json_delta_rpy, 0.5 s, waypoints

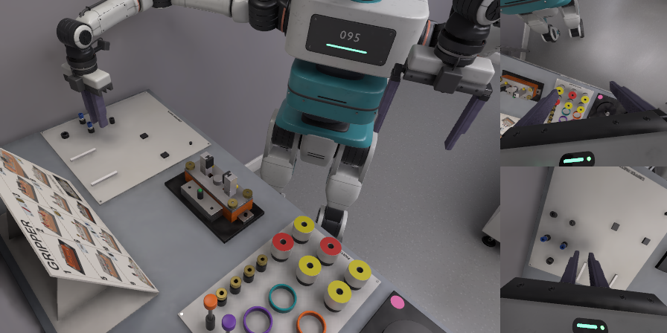R 356 -622 931, 0 1 -100, 25 97 1, 22. L 407 167 1174, 0 0 -100, 0 100 0, 128. Base. Camera 1044 -13 1613, -69 -15 -71, -29 95 8

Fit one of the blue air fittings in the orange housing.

{"right": {"position": {"x": -19.9, "y": -55.2, "z": -14.2}, "rotation": {"roll": -0.4, "pitch": 0.0, "yaw": -0.1}}, "left": {"position": {"x": 0.1, "y": 0.0, "z": -0.1}}, "base": {"forward": -0.2, "left": 0.0, "turn_left": 0.0}}
